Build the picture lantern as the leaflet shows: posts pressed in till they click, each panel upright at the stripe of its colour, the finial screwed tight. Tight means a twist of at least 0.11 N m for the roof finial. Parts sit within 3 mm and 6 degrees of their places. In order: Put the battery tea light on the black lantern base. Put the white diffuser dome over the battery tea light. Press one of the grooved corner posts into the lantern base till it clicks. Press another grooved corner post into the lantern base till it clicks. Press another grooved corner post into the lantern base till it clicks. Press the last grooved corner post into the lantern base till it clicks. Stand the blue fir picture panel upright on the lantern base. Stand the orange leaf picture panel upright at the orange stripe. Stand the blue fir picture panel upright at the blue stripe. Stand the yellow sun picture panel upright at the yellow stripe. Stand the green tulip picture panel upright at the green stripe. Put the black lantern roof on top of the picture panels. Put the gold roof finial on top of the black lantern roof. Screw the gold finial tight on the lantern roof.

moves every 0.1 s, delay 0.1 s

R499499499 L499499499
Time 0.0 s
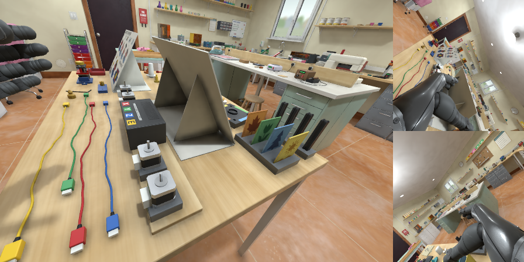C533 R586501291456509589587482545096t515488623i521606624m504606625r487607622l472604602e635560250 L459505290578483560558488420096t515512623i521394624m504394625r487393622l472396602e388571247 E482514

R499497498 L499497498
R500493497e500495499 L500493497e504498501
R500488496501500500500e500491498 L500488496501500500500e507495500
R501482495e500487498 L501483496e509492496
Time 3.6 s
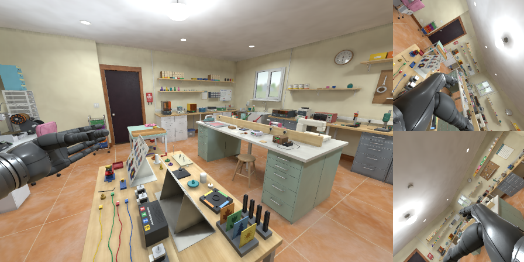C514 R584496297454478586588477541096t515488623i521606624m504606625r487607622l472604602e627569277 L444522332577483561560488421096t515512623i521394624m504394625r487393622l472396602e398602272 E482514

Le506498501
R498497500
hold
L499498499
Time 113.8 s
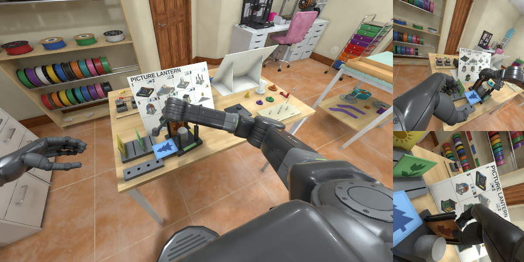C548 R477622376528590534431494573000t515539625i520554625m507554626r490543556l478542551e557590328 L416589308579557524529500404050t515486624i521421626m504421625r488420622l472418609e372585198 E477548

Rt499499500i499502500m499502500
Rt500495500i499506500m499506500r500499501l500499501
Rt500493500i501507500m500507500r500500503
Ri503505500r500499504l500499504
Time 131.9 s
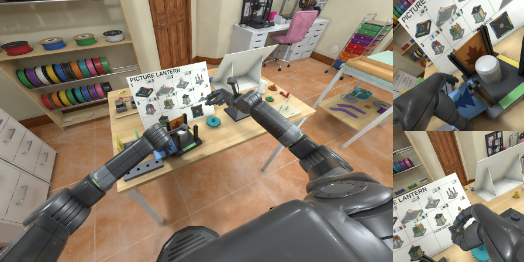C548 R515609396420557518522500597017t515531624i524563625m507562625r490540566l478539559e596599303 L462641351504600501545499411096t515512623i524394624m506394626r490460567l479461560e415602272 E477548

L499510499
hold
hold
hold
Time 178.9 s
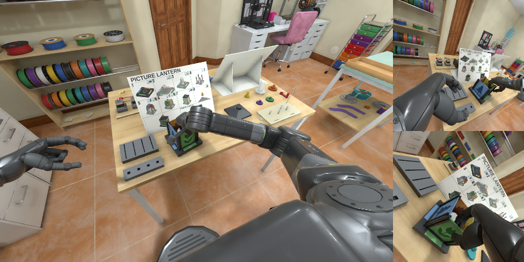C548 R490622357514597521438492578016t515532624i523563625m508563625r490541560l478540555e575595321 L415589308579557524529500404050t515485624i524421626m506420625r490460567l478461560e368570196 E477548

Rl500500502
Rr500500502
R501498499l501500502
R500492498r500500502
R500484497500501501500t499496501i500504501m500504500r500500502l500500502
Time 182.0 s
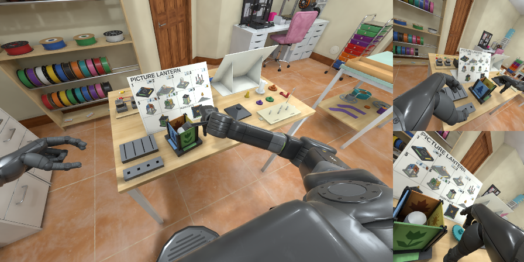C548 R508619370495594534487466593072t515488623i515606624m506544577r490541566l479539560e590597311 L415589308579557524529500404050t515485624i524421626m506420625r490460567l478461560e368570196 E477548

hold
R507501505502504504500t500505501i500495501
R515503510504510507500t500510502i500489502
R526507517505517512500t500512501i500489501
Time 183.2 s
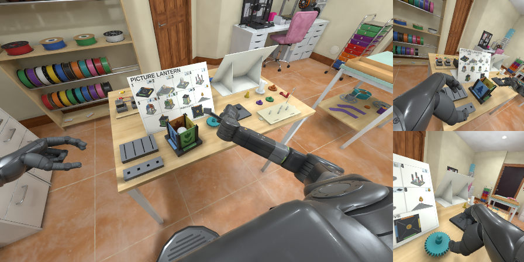C548 R537626391484577562566461564033t515513625i515578625m506544574r490541566l479539560e592608299 L415589308579557524529500404050t515485624i524421626m506420625r490460567l478461560e367570196 E477548

R537510527509528519500t500506499i500495499r500499500e480514500
R537510527508527519500t500501500i500503500m500500501r500500501l500500501e478513502
R537510527508527519500t500499500e475511506
R535509527508526519500i500503501e474507510
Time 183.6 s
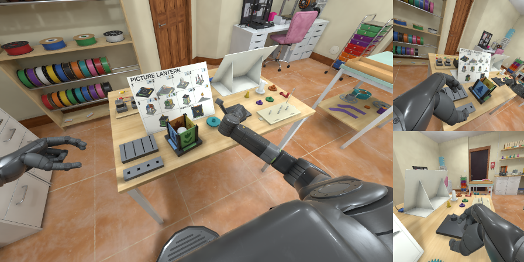C548 R552630402491565575592477531027t515518624i515575625m506544574r490540566l479539560e584612300 L415589308579557524529500404050t515485624i524421626m506420625r490460567l478461560e367570196 E477548

R532509525508525517500e474504512
R526507520506520514500
R519504514504515510500
R510501507503508505500
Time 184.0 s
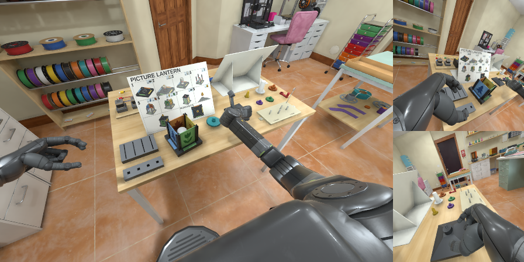C548 R564633411502557582600497500029t515516624i515577626m506544574r490541566l478539560e575613304 L415589308579557524529500404050t515485624i524421626m506420625r490460567l478461560e368570196 E477548

R504500502501503502500
hold
hold
hold
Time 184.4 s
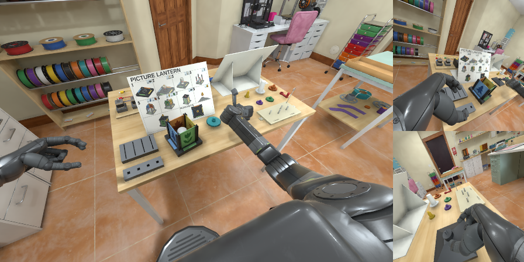C548 R566633413504556583600500495029t515516624i515577626m506544574r490541566l478539560e574613305 L415589308579557524529500404050t515485624i524421626m506420625r490460567l478461560e367570196 E477548

R499503506
R499507512
R499511517
R500511517
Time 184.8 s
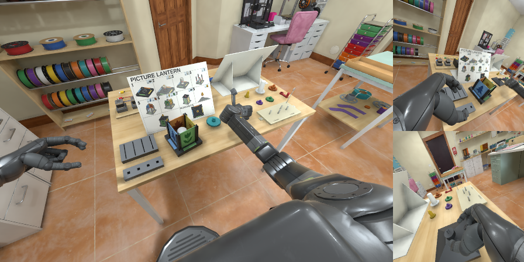C548 R566636417504556583600500495029t515516624i515577626m506544574r490541566l478539560e571612307 L415589308579557524529500404050t515485624i524421626m506420625r490460567l478461560e368570196 E477548

R500510515
R501507512t500503500i500497500
R500504508t500506500i500495500
R500502504i500494500
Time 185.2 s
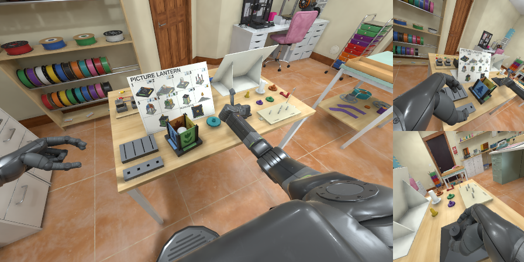C548 R566639422504556583600500495026t515519624i515575626m506544574r490541566l478539560e567611311 L415589308579557524529500404050t515485624i524421626m506420625r490460567l478461560e368570196 E477548

Rt500504500i500494500
Rt500504500i500494500
R501499499t500504500i500494500
Rt500504500i500494500
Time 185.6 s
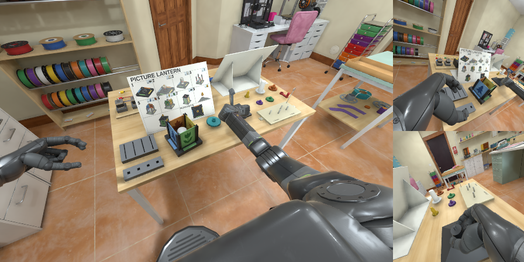C548 R566639422504556583600500495017t515524624i515568626m506544574r490541566l478539560e567610311 L415589308579557524529500404050t515485624i524421626m506420625r490460567l478461560e368570196 E477548

Rt500504500i500496500
Rt500501500i500497499
Rt501514496i502485495m500500498r500500498l501500498
R501495500t502527491i504473489m500500497r500500497
R501485500t503535486i506466484m500500497l501500497
R495475496500497500500t503531488i506470487m500500497r500500497
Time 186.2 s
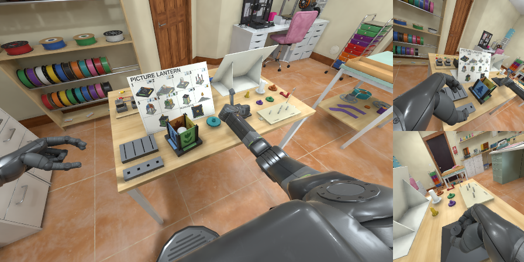C548 R566639422504556583600500495013t515526624i515564625m506544572r490541564l479539558e567610311 L415589308579557524529500404050t515485624i524421626m506420625r490460567l478461560e368570196 E477548

R485471488500490500500t502522493i504477492m500500497r500500497l500500497e520501491
R475472480500484500500t502516496i503483495m500500497r500500497e528504484
R469473475501479500500t502520494i504479493m500500497r500500497l500500498e531504481
R463475472500476500500t502523492i504475490m500500497r500500497l500501498e530503481
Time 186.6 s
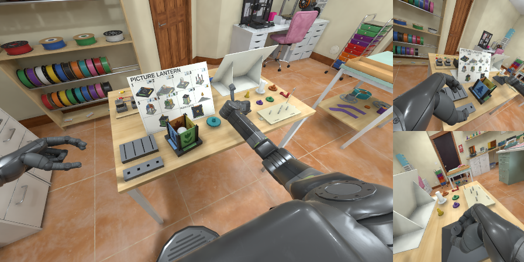C548 R559628417492556583600500510013t515526624i515565625m507544568r490540561l479540555e576611306 L415589308579557524529500404050t515485624i524421626m506420625r490460567l478461560e368570196 E477548

R462476472500475500500t503527490i504472488m500500497l500501498e529499483
R461476472500475500500t504530489i506469487m500500497r500501498l500501498e527495487
R461476473500474500500t504533487i506467485m500500497l500501498e525492490
R460476473500474500500i503467484m500501498r499501498e523490493
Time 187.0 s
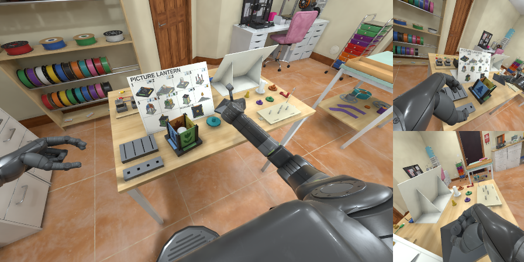C548 R543619406466556576591500541013t514527624i517564625m507544565r490541558l479541552e586610301 L415589308579557524529500404050t515485624i524421626m506420625r490460567l478461560e367570196 E477548

R461476473500474501500t506533487r499501499e521488496
R461476473500475501500e519487499
R461476473500475500500r500502499e517485502
R461476474500475500500e514484505
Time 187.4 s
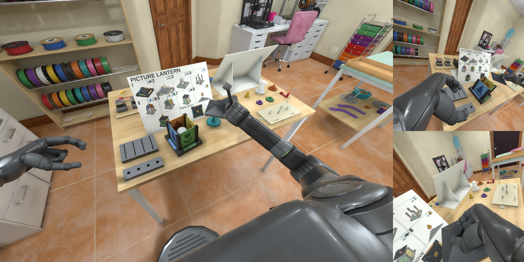C548 R526610395443556560572500569013t515527624i515564625m507545563r490542557l478541551e594605300 L415589308579557524529500404050t515485624i524421626m506420625r490460567l478461560e367570196 E477548

R460476474500474500500e511483507
R460477474500474501500e508484509
R460478475500475501500e505484511
R460483475500475501500
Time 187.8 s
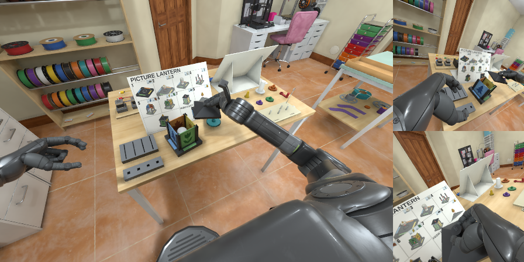C548 R510601384426556537545500589013t515527624i515564625m507545563r490543556l478541551e597599303 L415589308579557524529500404050t515485624i524421626m506420625r490460567l478461560e367570196 E477548

R461490476500475500500
R462500476500475500500
R463508477500476500500
R468513480500478501500
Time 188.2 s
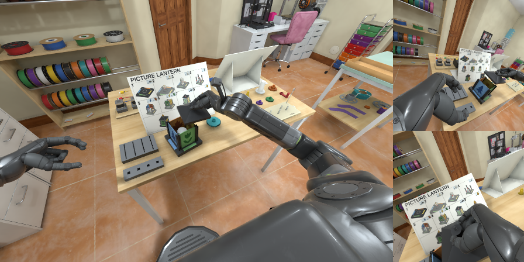C548 R494599374418556511513500599013t515527624i515564625m507545563r490543556l478541551e595597307 L415589308579557524529500404050t515485624i524421626m506420625r490460567l478461560e367570196 E477548

R476514486500483501500
R485510492500490501500
hold
R499500499500499500500
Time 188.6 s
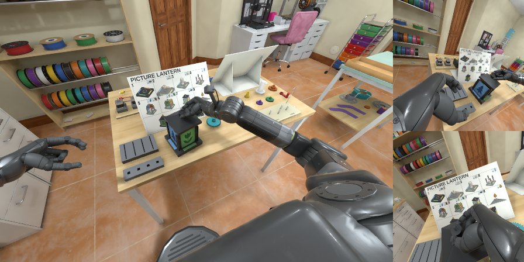C548 R485604368417555495493500600013t515527624i515564625m507545563r490543556l478541551e594597308 L415589308579557524529500404050t515485624i524421626m506420625r490460567l478461560e368570196 E477548

R501499500
hold
hold
R499499500500503500500
R498499499499505499500
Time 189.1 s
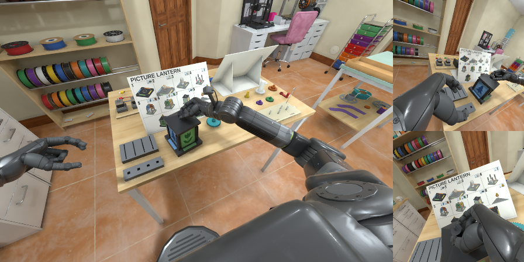C548 R485604368417556494493500600013t515527624i515564625m507545563r490543556l478541551e593597309 L415589308579557524529500404050t515485624i524421626m506420625r490460567l478461560e368570196 E477548

R498499499
R499499500
R500501500500501500500
R501503500
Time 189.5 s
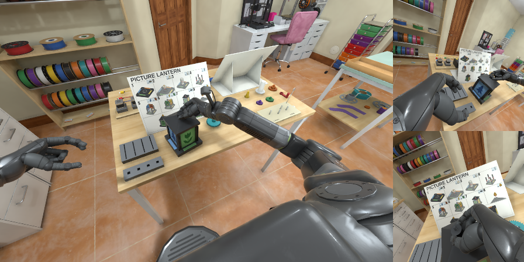C548 R484604368417556497497501600013t515527624i515564625m507545563r490543556l478541551e592599309 L415589308579557524529500404050t515485624i524421626m506420625r490460567l478461560e368570196 E477548

R501505499
R501505500
R500505499
R501505500
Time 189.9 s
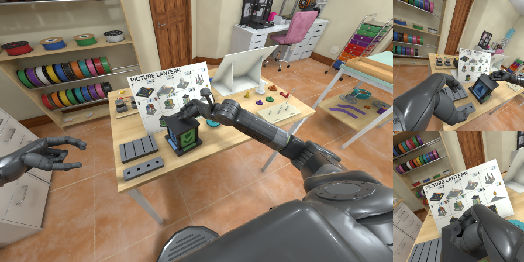C548 R484606368417556498498501600013t515527624i515564625m507545563r490543556l478541551e592600308 L415589308579557524529500404050t515485624i524421626m506420625r490460567l478461560e368570196 E477548

R501505500
R501505500e502499500
R500504500
R501504500
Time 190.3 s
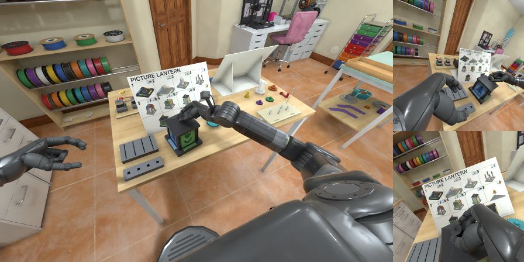C548 R484608368417556498498501600013t515527624i515564625m507545563r490543556l478541551e592600307 L415589308579557524529500404050t515485624i524421626m506420625r490460567l478461560e368570196 E477548

hold
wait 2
Rt502518495i502483494
Rt500501500i500499500
R502501500t500499500i500501500
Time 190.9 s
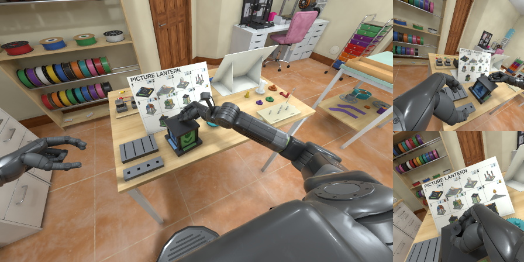C548 R484609368417556498498500600014t516526624i515565625m507545563r490543556l478541551e592600307 L415589308579557524529500404050t515485624i524421626m506420625r490460567l478461560e368570197 E477548

Rt500499500i500501500
R501501500t500498500i500501500
Rt499498500i500502500
Rt498492500i500508500m500499504r500498503l500499502
Rt498491500i500509500m500498507r500497504l501498505
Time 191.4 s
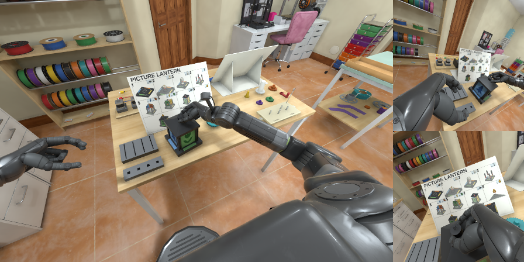C548 R484609368417556498498501600020t516522624i515570626m507545564r490543557l478541552e592600307 L415589308579557524529500404050t515485624i524421626m506420625r490460567l478461560e368570196 E477548

Rt498491500m500498507r500498507l500499504
Rt499497500m500500506
Rt500501500m500501504r500500504l500500502
E507500
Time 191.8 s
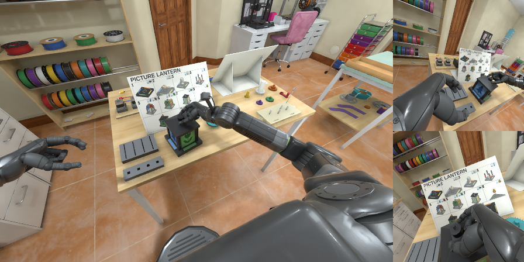C548 R484609368417556498498501600030t515515624i515577626m507543572r490540563l478540556e592600307 L415589308579557524529500404050t515485624i524421626m506420625r490460567l478461560e368570196 E477548

Rm500500502r500500502 E526497
Rt500501500r500500502l500500502 E555493
Rt500501500 E588489
E618485
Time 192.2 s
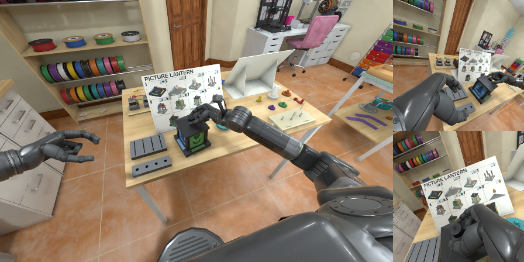C547 R508609368418556512515501599029t515517624i515577626m507543574r490540566l478540558e604600290 L430589320582557510512500401050t515485624i524421626m506420625r490460567l478461560e364570219 E487547

Rl501500501 E643482
E658480
Rl501499501 E663479
E657480
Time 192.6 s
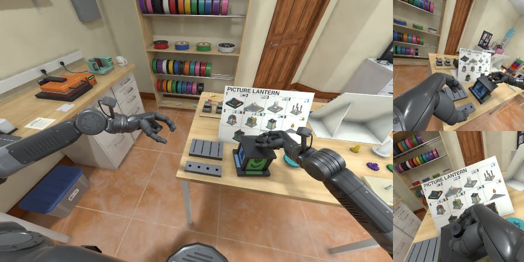C542 R586611337440556557569501572028t515517624i515577626m507543574r490540566l479539559e619602218 L494591343572557461453500412050t515485624i524421626m506420625r490460567l478461560e382572298 E522542

E641482
E615485
E583489
hold
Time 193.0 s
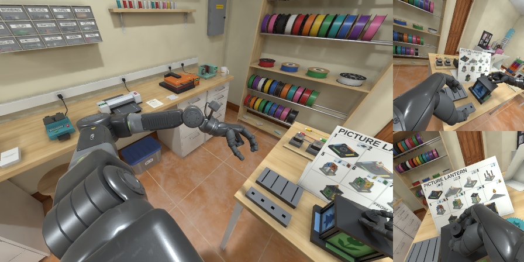C538 R628612278477556579596501527028t515517624i515577626m507543574r490540566l479539560e597603158 L552592329543557430415500448050t515485624i524421626m506420625r490460567l478461560e433573347 E553539

hold
hold
hold
hold
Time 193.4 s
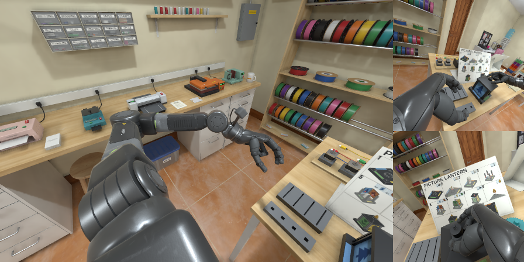C538 R632613268483556581598501520028t515517624i515577626m507543574r490540566l479539560e591603151 L560592325537557427411500455050t515485624i524421626m506420625r490460567l478461560e442574352 E557538

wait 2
R501494492 L497496506500503500500
R504488484 L494491515500506500500
R509479478 L491484526500510500500
R514473478 L488479534500513500500
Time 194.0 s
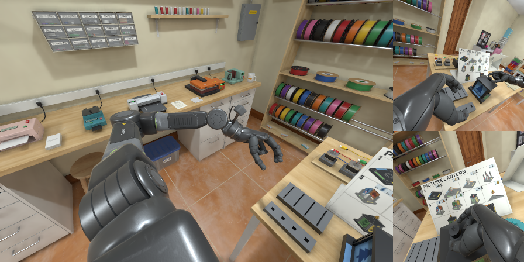C538 R632610264484556581598500520028t515517624i515577626m507543574r490540566l479539560e591599146 L558591328534557425409500459050t515485624i524421626m506420625r490460567l478461560e442574352 E557538

R516472484 L485475540500516500500
R514478490 L484475542500517500500
R508488496 L484474542500517500500
L484475542500517500500
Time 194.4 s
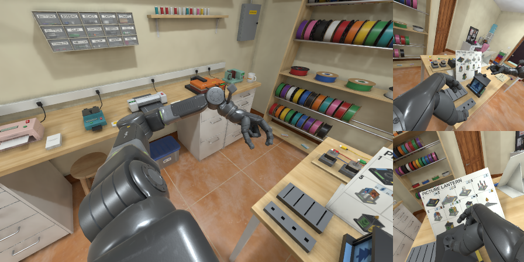C538 R638601258483556581598501520028t515517624i515577626m507543574r490540566l479539560e593593143 L552581344518557420402500479050t515485624i524421626m506420625r490460567l478461560e451579354 E557538

L484476541500517500500
L486477537500516501500
L489482528500512501500
L492487519500508501500
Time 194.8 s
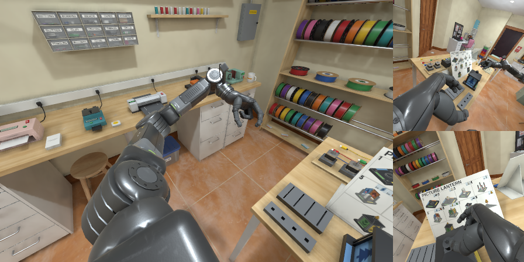C538 R638600258483557581598501520028t515517624i515577626m507543574r490540566l479539560e593593143 L545572359500556417400501500050t515485624i524421626m506420625r490460567l478461560e467577357 E557538

L495493509500504501500
L498496502
hold
hold
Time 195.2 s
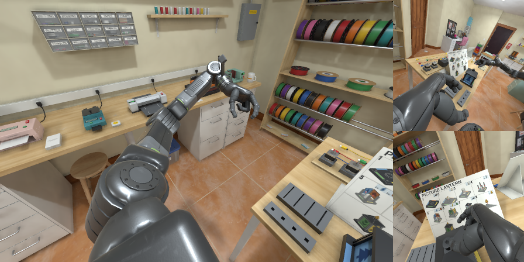C538 R638600258483556581598501520028t515517624i515577626m507543574r490540566l479539560e593593143 L544570363495556417400500506050t515485624i524421626m506420625r490460567l478461560e470576358 E557538

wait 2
L500499500
hold
L500499500
hold
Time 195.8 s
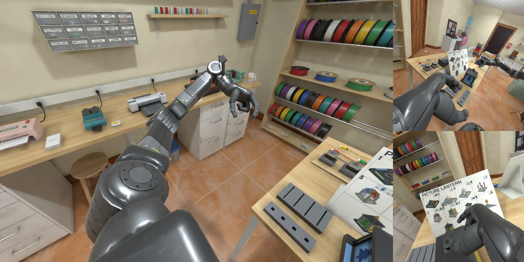C538 R638600258483556581598501520028t515517624i515577626m507543574r490540566l479539560e593593143 L544570364495556417400500506050t515485624i524421626m506420625r490460567l478461560e471576358 E557538

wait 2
B500499500
B500495501
B499489502
B499482504
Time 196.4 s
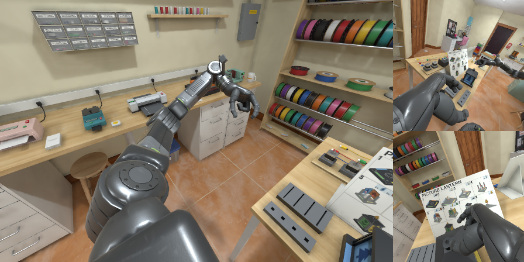C538 R638600258483557581598501520028t515517624i515577626m507543574r490540566l479539560e594593141 L544570363495556417400500506050t515485624i524421626m506420625r490460567l478461560e472576356 E557538

B498475505
B498469506
B498464507
B498459508
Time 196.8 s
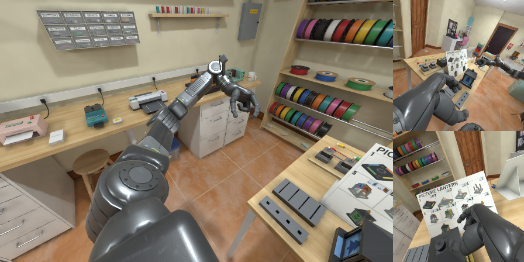C538 R638600258483556581598501520028t515517624i515577626m507543574r490540566l479539560e595593141 L544570363495556417400500506050t515485624i524421626m506420625r490460567l478461560e472576356 E557538

B497454510
B497449510
B497445511
B497440512
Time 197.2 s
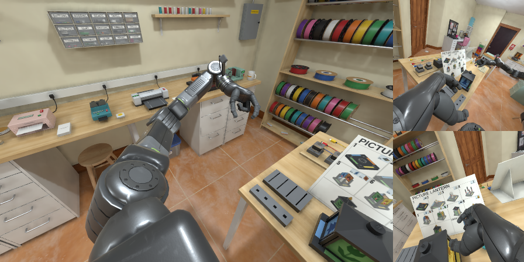C538 R638600258483557581598501520028t515517624i515577626m507543574r490540566l479539560e595593140 L544570363495556417400500506050t515485624i524421626m506420625r490460567l478461560e472576355 E557538

B496436513
B496434513
B496431514
B496429514
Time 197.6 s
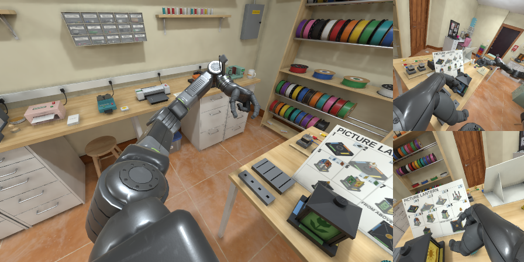C538 R638600258483556581598501520028t515517624i515577626m507543574r490540566l479539560e596593140 L544570363495556417400500506050t515485624i524421626m506420625r490460567l478461560e472576354 E557538

B496427514
B496425515
B496426515
B496425515
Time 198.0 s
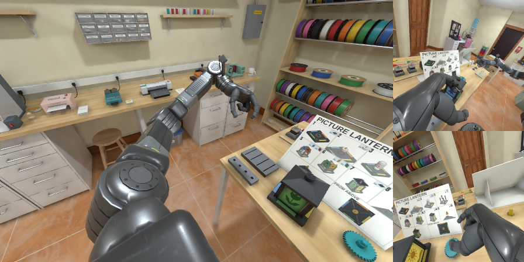C538 R638600258483556581598501520028t515517624i515577626m507543574r490540566l479539560e596593140 L544570364495556417400500506050t515485624i524421626m506420625r490460567l478461560e472576354 E557538

B496426515
B496427515
B496429514
B496431513
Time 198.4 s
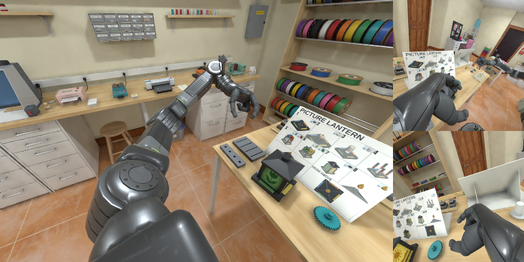C538 R638600258483556581598501520028t515517624i515577626m507543574r490540566l479539560e595593141 L544570364495556417400500506050t515485624i524421626m506420625r490460567l478461560e472576355 E557538

B497433513
B497438513
B497441512
B497444511
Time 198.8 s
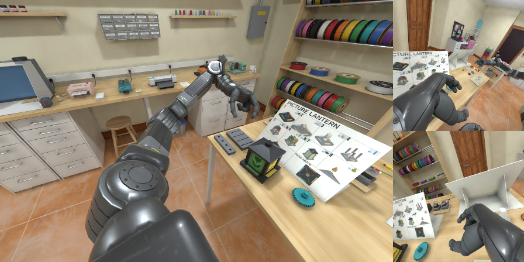C537 R638600258483556581598501520028t515517624i515577626m507543574r490540566l479539560e595593141 L544570364495556418400500506050t515485624i524421626m506420625r490460567l478461560e471576356 E557538

B497448510
B497455509
B497459509
L498500501 B498465507
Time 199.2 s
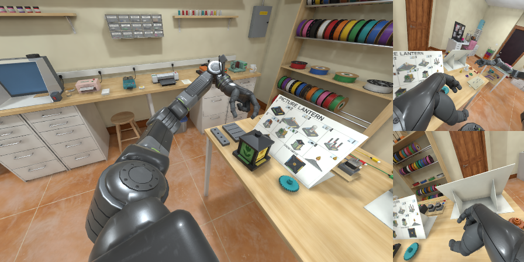C537 R638600258483556581598501520028t515517624i515577626m507543574r490540566l479539560e594593142 L544570364495556418400500506050t515485624i524421626m506420625r490460567l478461560e471576357 E557538

B498470506
B499477504
B499482504
B499489503
